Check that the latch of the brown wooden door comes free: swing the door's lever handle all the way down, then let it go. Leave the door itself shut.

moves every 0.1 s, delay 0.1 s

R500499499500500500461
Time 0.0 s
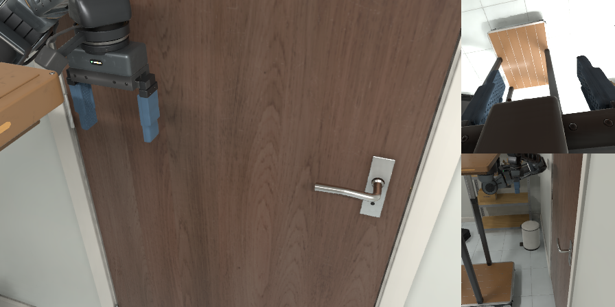C535 R457587387499600499594500466094e403563448

R504502498503502501500e503493497
R511507497506505503500e508481492
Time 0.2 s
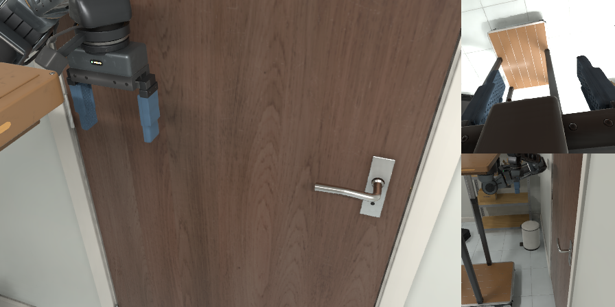C535 R457587387499600500594500466094e403563448

R518512495510508505500e514468485
R523516495513510506500e522465480
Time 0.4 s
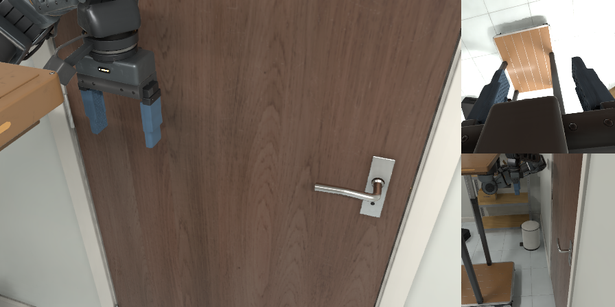C535 R460589387497600505592505462077e404560447

R525518495514511507500e533475479
R526518496515511507500
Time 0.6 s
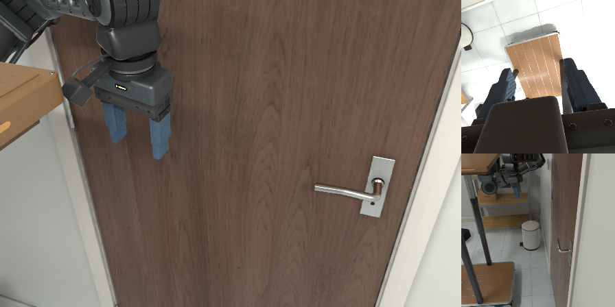C535 R465593386493598516589514456059e409552442

R526517496515511507500
R526517495515512507500
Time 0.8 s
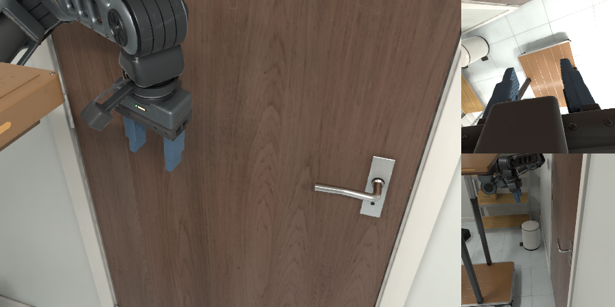C535 R471597385489596527584523451055e417549438

R527517495515512507500
R527517496514512506500
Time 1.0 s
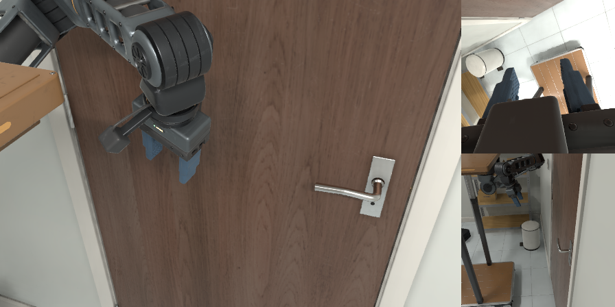C535 R477601384487591538578533447055e426548433

R527516497514511506500
R527516497515511507500
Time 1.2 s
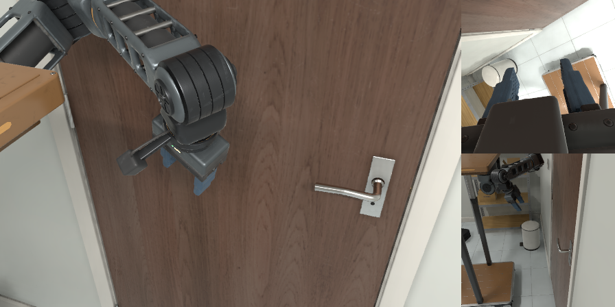C535 R482605384487586548571542444055e435548428

R528516496515512507500e535499470
R528516496515512507500e531496468
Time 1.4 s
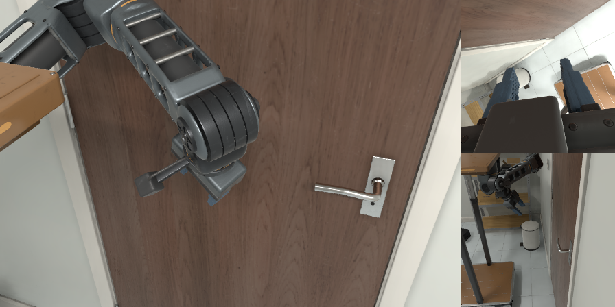C535 R488609383486580559564552444055e443549422

R528515497514512506500e529496467
R529516498514512506500e528500467
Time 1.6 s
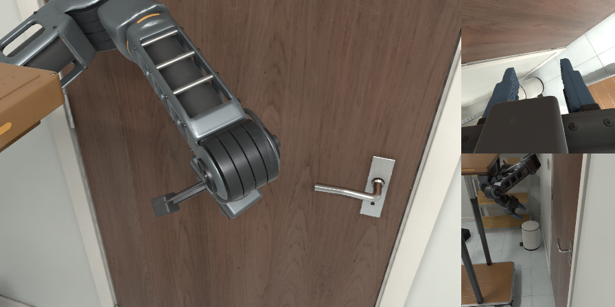C535 R494613382488572568556562445055e450548415

R529515498514512507500e528503467
R529515498515512507500e527506467
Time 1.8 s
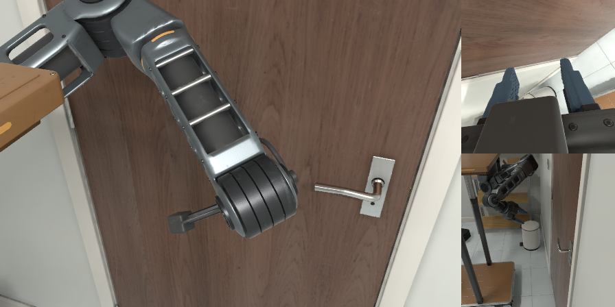C535 R501616382491564576549570447055e455548408

R529515498515512506500e525508468
R529516499514512507500e523511469
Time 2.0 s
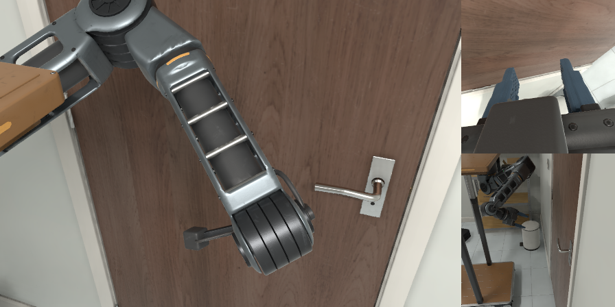C535 R507620382495555584540578452055e461549401

R530515500514511507500e522515472
R530515501514511507500e520517474
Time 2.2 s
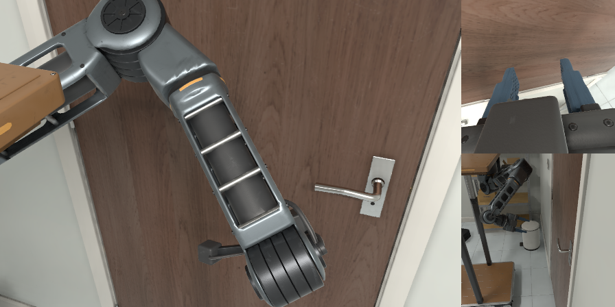C535 R513623381499546589532584457055e466551394

R530515502514512507500
R531514504514512507500
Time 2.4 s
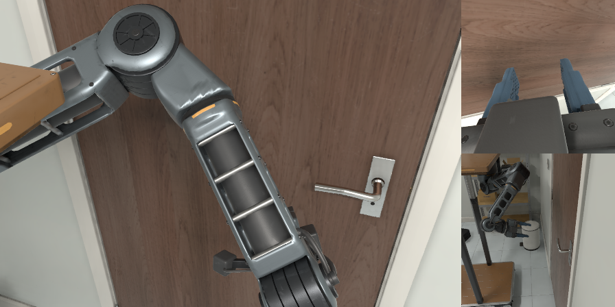C535 R520627382504536593525590464055e470555388

R531514506515512507500
R530513509515512507500
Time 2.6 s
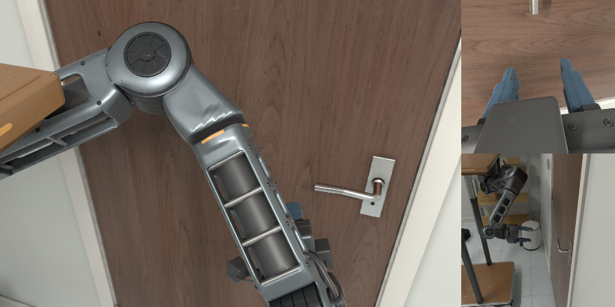C535 R527630383511526596518594472055e473559383

R529512513514512507500e510521491
R528510517514512507500e507519497
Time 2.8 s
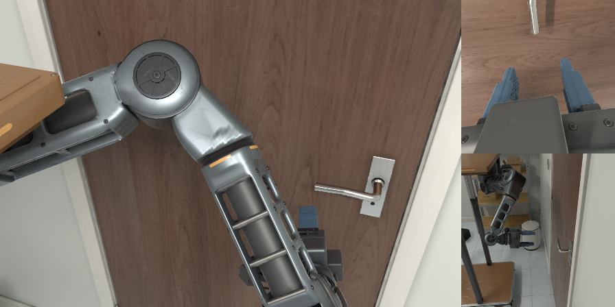C535 R533633385518516597511598482055e476563379

R523507519513511507500
R516502519511510506500
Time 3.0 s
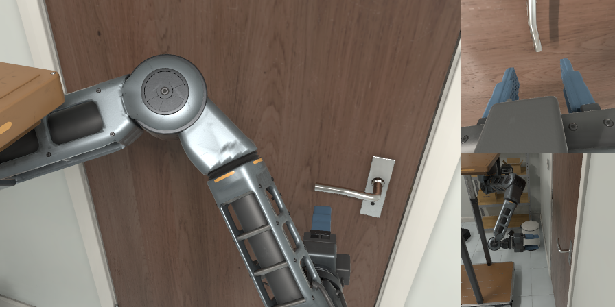C535 R539635388525507596505600491055e478567378

R509499515507507504500
hold
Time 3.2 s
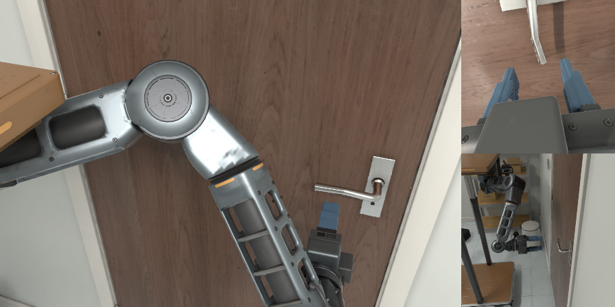C535 R543636392531501595500600498055e478569378

R499499501501501500500
hold
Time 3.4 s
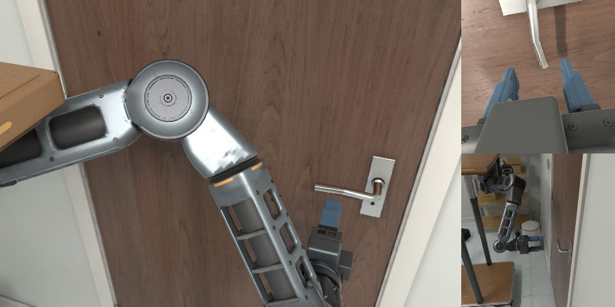C535 R543636393533500594500600500055e478569378

hold
hold
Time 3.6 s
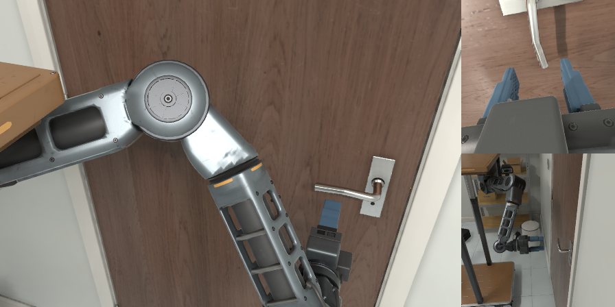C535 R543636393533500594500600500055e478569378

hold
R498496499
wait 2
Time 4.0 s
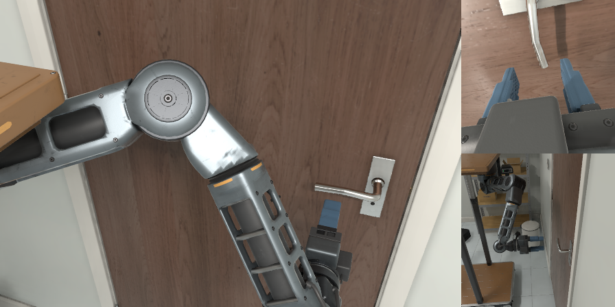C535 R543636393533500594500600500055e478568378

hold
R500498510500500498500
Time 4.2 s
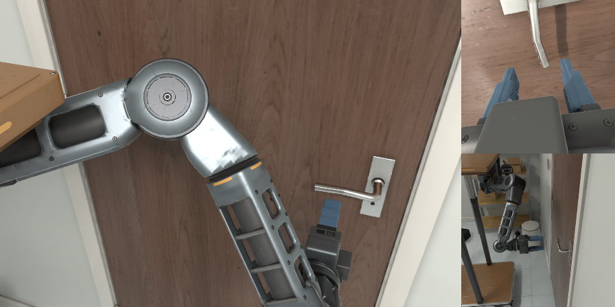C535 R543635393533500594500600500055e478568378

R502499521499500497500e496505517
R505499530499500496500e493509527
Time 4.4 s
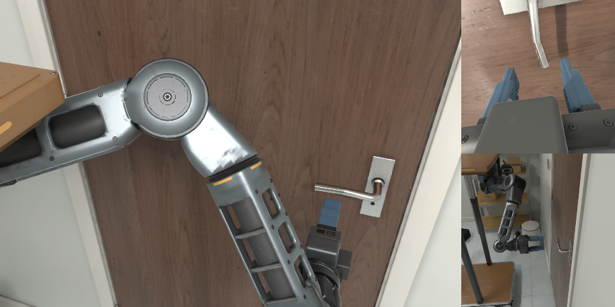C535 R543635394533500594501600500055e478568379

R506499533499500496500e492507526
R507498535499500496500
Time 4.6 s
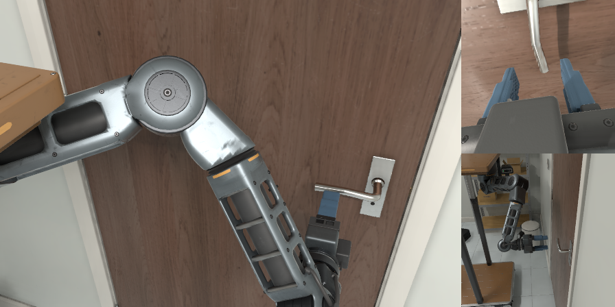C535 R544636401533500594503600499055e476570385

R507498535499500496479
R507498530499501496500e492505520
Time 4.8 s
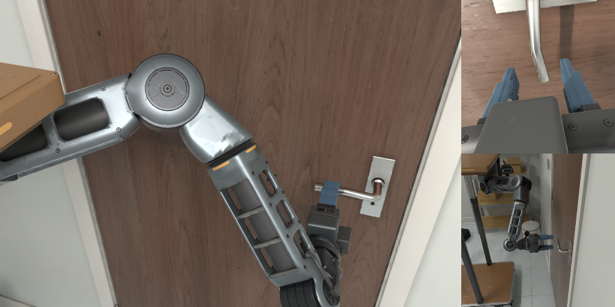C535 R546636408532500595506600498055e475571389

R505498525499501497500e493510521
R502498514499500498500e495509515
